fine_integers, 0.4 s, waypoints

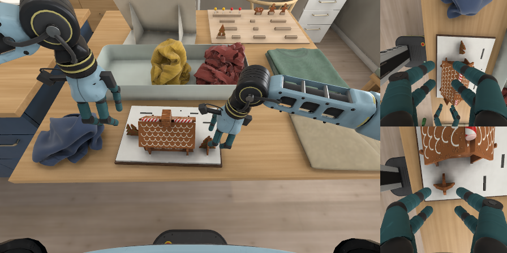R 417 -83 105, 2 23 -97, 100 -10 0, 40, tips 19 -28 131, 19 28 131, -19 28 131, -19 -27 131. L 400 201 239, 0 0 -100, 100 0 0, 28, tips 19 22 131, 19 -22 131, -19 -22 131, -19 22 131. Base. Head 0 55. Camera 126 1 580, 57 0 -82, 0 -100 0
41715,-8321,10479,-22037,-20016,-2530,3983,1867,-2764,13117,1857,2839,13096,-1857,2759,13071,-1857,-2749,13103,39970,20082,23949,22149,22239,7,2797,1866,2209,13066,1857,-2208,13091,-1857,-2220,13091,-1857,2205,13108,0,0,0,8,9611

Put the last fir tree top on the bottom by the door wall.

41249,-10774,15064,-27650,-12638,-2361,3169,1867,-2554,13067,1857,2392,13046,-1857,2441,13020,-1857,-2350,13052,39985,20058,23955,22147,22239,16,2822,1866,2280,13118,1857,-2189,13055,-1857,-2228,13085,-1857,2170,13064,3,10,1,1,9611
